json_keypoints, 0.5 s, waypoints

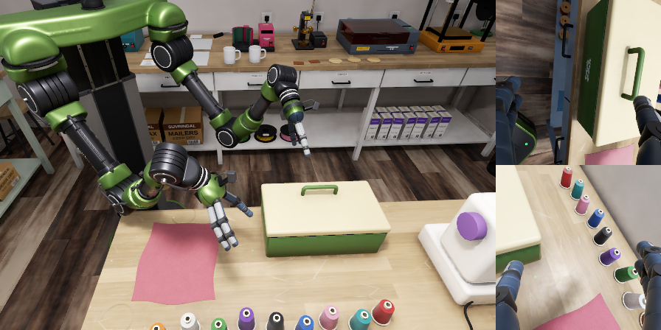R 722 -91 182, 75 7 -66, 38 -86 34, 126, tips 0 -75 146, 12 74 147, -12 74 146. L 659 270 199, 44 -7 -90, 66 -65 37, 126, tips 0 75 146, 12 -74 147, -12 -74 147. Camera 1045 -420 775, -51 57 -65, 74 67 0
{"right": {"points": [632.0, -99.0, 261.0, 694.3, -28.0, 157.1, 749.7, -153.6, 207.1], "thumb": [0.0, -75.0, 145.5], "index": [11.5, 74.0, 146.8], "middle": [-11.5, 74.2, 146.2]}, "left": {"points": [606.4, 278.5, 306.4, 707.0, 222.3, 226.1, 610.9, 318.0, 171.7], "thumb": [0.0, 75.2, 145.7], "index": [11.5, -73.9, 146.7], "middle": [-11.5, -74.2, 146.9]}}

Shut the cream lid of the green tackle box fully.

{"done": true}
